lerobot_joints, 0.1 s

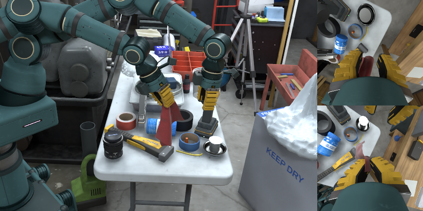R joints -79 84 -53 62 -126 -43 125, 484 417 262, 35 34 -87, 93 -17 31, 0. L joints 42 42 20 66 -32 71 -141, 559 528 254, -6 -4 -100, 83 -56 -3, 36. Torso joints 105. Camera 1095 -239 772, -60 62 -51, 70 72 4
{"right_j1.pos": -79.4, "right_j2.pos": 84.4, "right_j3.pos": -53.3, "right_j4.pos": 61.9, "right_j5.pos": -125.9, "right_j6.pos": -42.5, "right_j7.pos": 125.4, "right_grip.pos": 0, "left_j1.pos": 42.1, "left_j2.pos": 42.3, "left_j3.pos": 19.8, "left_j4.pos": 66.3, "left_j5.pos": -32.3, "left_j6.pos": 71.0, "left_j7.pos": -140.7, "left_grip.pos": 41, "t1.pos": 105.0}

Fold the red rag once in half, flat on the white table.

{"right_j1.pos": -78.1, "right_j2.pos": 81.3, "right_j3.pos": -49.7, "right_j4.pos": 65.0, "right_j5.pos": -124.9, "right_j6.pos": -40.5, "right_j7.pos": 115.3, "right_grip.pos": 0, "left_j1.pos": 41.4, "left_j2.pos": 44.8, "left_j3.pos": 19.8, "left_j4.pos": 62.4, "left_j5.pos": -30.6, "left_j6.pos": 80.2, "left_j7.pos": -143.1, "left_grip.pos": 40, "t1.pos": 105.0}
